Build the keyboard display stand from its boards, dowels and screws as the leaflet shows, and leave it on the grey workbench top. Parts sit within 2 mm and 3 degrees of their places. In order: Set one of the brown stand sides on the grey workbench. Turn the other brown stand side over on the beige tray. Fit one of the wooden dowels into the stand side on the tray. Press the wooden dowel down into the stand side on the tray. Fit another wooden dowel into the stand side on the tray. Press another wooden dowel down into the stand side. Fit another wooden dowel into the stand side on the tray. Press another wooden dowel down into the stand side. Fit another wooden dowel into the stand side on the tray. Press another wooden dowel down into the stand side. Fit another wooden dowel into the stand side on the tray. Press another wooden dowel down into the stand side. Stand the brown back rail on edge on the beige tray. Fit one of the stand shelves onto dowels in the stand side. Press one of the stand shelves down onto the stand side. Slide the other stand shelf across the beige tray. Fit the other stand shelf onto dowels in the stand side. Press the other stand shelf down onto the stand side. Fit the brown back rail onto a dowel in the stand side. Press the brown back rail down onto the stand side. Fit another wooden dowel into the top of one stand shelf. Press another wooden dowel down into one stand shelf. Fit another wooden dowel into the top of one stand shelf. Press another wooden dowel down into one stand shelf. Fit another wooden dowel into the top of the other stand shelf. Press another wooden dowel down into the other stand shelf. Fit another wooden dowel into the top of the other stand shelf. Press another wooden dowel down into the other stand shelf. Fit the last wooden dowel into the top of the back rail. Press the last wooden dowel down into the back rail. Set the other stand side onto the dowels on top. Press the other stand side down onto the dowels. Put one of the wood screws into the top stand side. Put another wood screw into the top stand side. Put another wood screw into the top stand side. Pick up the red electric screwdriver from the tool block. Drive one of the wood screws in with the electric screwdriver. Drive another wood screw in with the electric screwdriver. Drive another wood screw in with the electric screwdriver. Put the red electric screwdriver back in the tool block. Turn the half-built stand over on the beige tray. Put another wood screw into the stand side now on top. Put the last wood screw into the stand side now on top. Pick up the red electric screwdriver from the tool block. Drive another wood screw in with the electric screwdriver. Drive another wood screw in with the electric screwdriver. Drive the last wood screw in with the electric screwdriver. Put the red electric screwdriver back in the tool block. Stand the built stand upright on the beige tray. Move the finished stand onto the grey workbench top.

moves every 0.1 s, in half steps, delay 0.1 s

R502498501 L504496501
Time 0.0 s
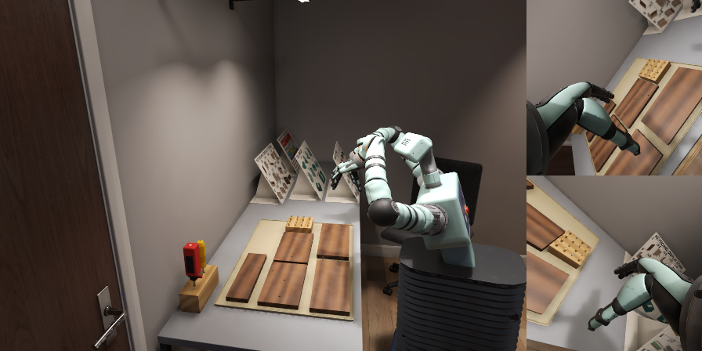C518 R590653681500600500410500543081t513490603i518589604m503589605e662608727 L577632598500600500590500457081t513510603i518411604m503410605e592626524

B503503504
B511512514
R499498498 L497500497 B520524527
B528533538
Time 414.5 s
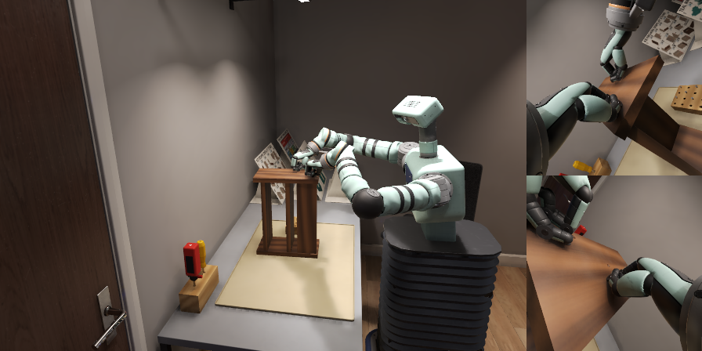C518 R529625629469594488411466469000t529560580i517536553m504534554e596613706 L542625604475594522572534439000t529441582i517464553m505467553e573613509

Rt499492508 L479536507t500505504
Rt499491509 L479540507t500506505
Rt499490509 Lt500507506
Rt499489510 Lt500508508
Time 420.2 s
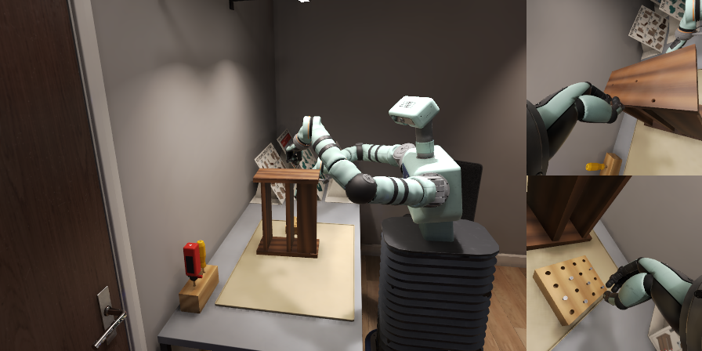C518 R541679679499600500400499492004t514533602i520549604m505550604e622631730 L524607591496600505563507423000t529446586i517465553m505467553e571602515

R503502503 L501498496
Ri500501500 L503498497
hold
hold
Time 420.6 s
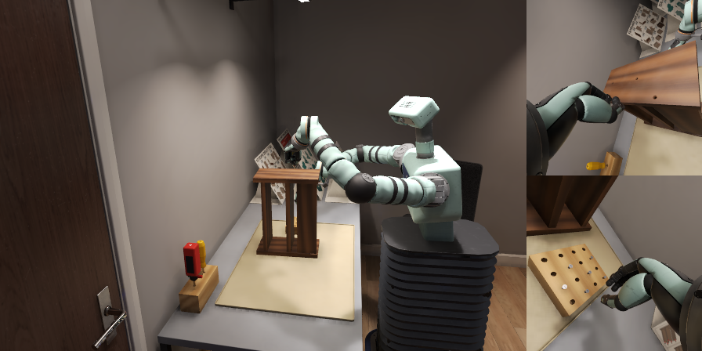C518 R542683682500600500400500494016t513525605i520554606m505554606e623632730 L524607591497600504562506422000t529446586i517465553m505467553e571602515

hold
R499496498 L500496500
hold
hold
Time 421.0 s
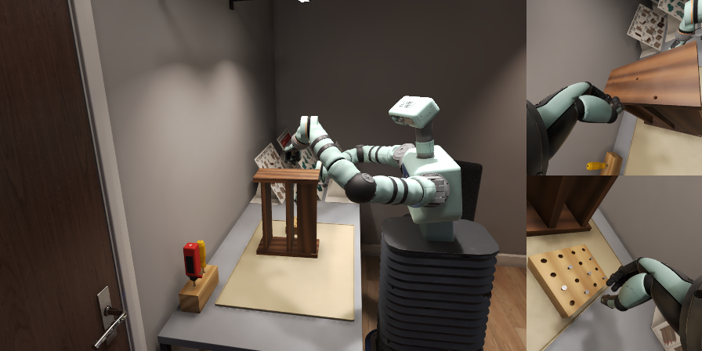C518 R541683682500600500400500494016t513525605i520554606m505554606e623632730 L523607591496600504562506422000t529446586i517465553m505467553e571602515

L502498499
hold
B500501500
B499509500
B498524500
B497536500
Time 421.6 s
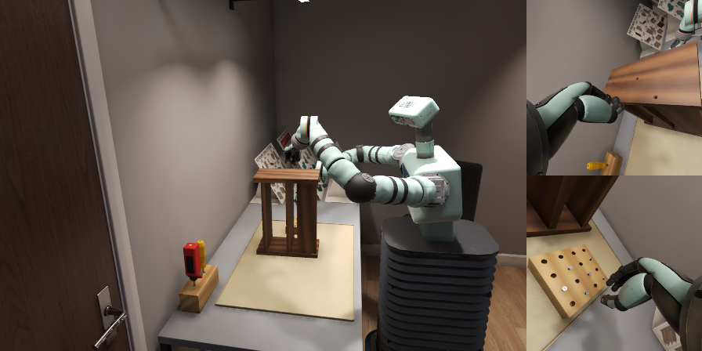C518 R541684680500600499400500494016t513525605i520554606m505554606e622632725 L523607590496600504562505422000t529446586i517465553m505467553e570602510

B497540500
B497535500
B498521500
hold
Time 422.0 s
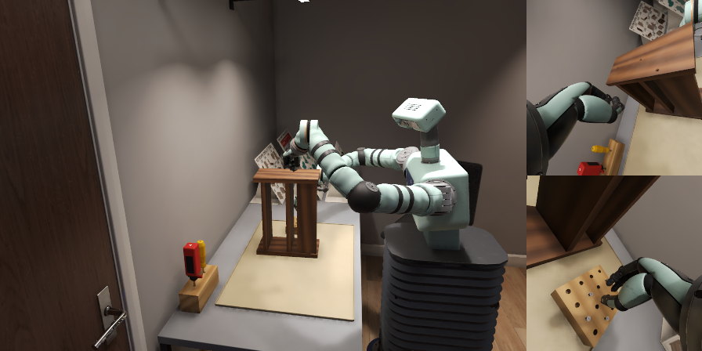C518 R539682660500600501400500494016t513525605i520554606m505554606e620632711 L521608569497600506562506422000t529446586i517465553m505467553e569602496

R505504524496500501500
hold
R502496494
hold
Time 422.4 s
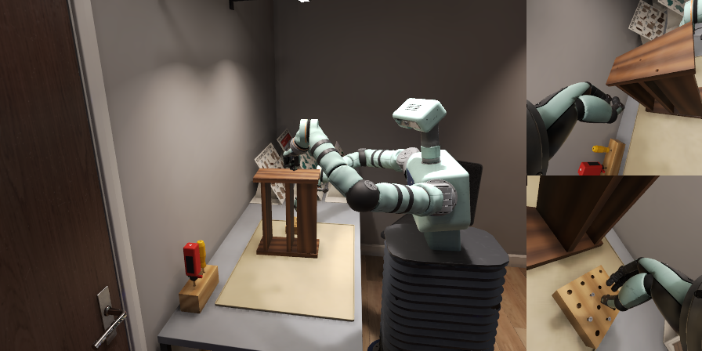C518 R539684664500600499400500494016t513525605i520554606m505554606e621632711 L521607574496600504562505422000t529446586i517465553m505467553e568602497

hold
hold
hold
hold
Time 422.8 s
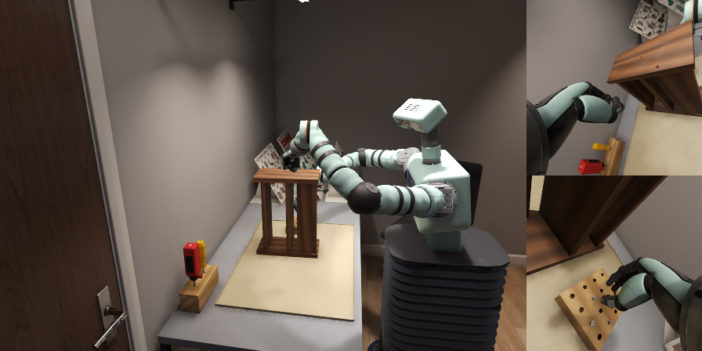C518 R539683662500600500400500494016t513525605i520554606m505554606e620633711 L521608571497600505562506422000t529446586i517465553m505467553e569602496

hold
R502524499
R502546499
R502532501
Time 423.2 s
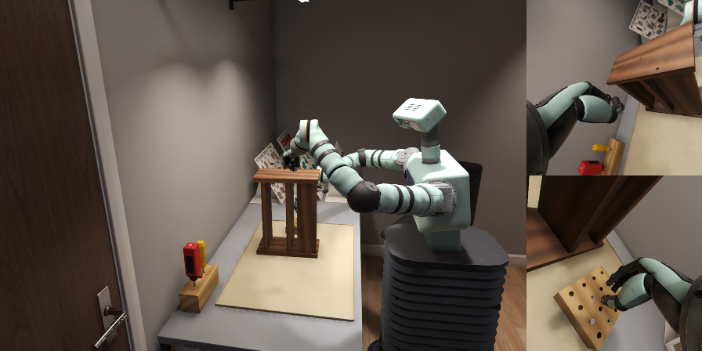C518 R539686663500600500400500494017t513525605i520554606m505554606e621634711 L521607572496600504562506422000t529446586i517465553m505467553e569602496

R502510501
hold
hold
hold
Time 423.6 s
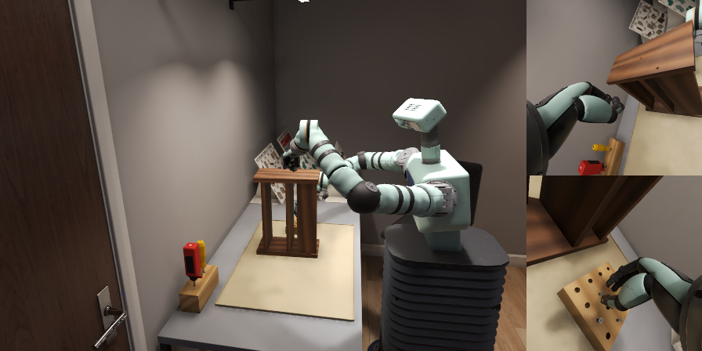C518 R539690663500600500400500494017t513525605i520554606m505554606e621637711 L521607572496600504562506422000t529446586i517465553m505467553e569602496

hold
R501510498502500501500
R501522498
R501522498
R502516499
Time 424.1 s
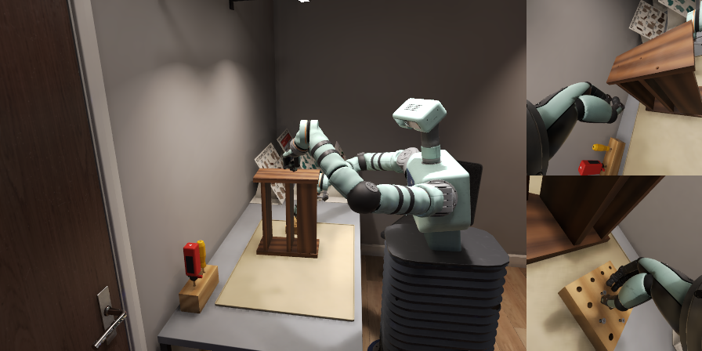C518 R539694663500600500400500494017t513525605i520554606m505554606e620639710 L521607572496600504562506422000t529446586i517465553m505467553e569602496

hold
hold
hold
Rt500504500i500496500m500496500
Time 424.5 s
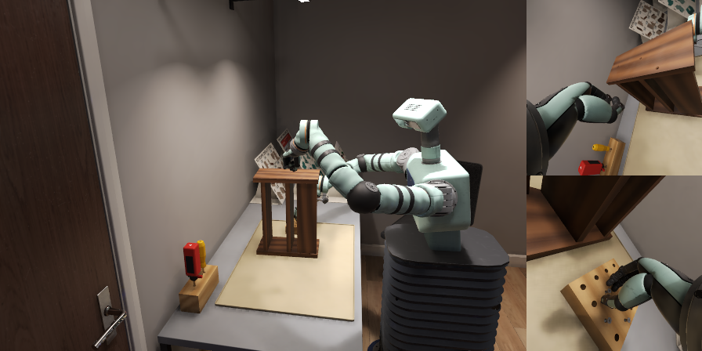C518 R539695662500600500400500494016t513525605i520554606m505554606e621640710 L521607572496600504562506422000t529446586i517465553m505467553e569602496

Rt500506500i500494500m500494500
Ri500494500
Rt500505500i500494500m500494500
Rt500505500i500494500m500494500
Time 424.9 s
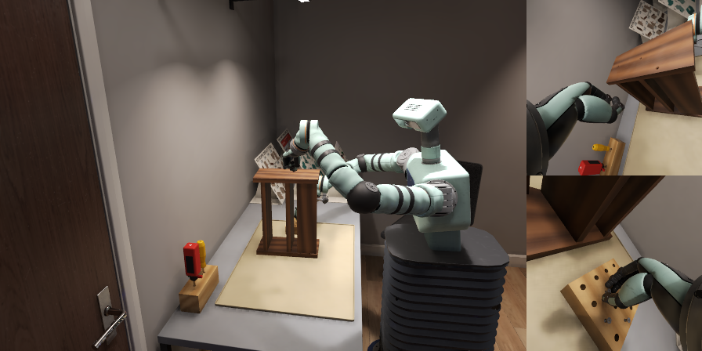C518 R539695662500600500400500494006t513530605i520548606m505548606e621640710 L521607572496600504562506422000t529446586i517465553m505467553e569602496

Rt500505500i500494500m500494500
Rt500502499i500497499m500499499
Rt500504498i499497498m500499498
hold
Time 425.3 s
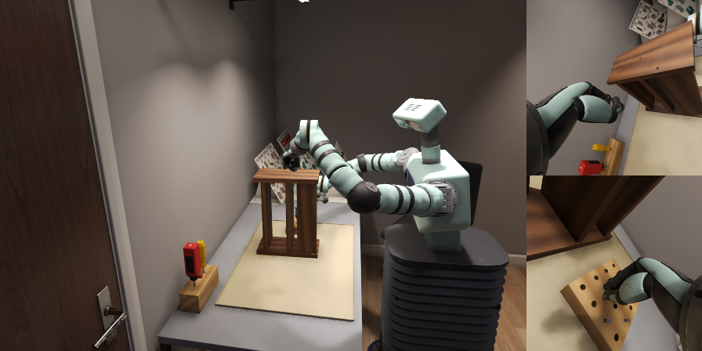C518 R539695662500600500400500494000t513532605i520544606m505544606e621640710 L521607572496600504562506422000t529446586i517465553m505467553e569602496

Rt501506499i499497499m500496499
Ri500498499
hold
hold
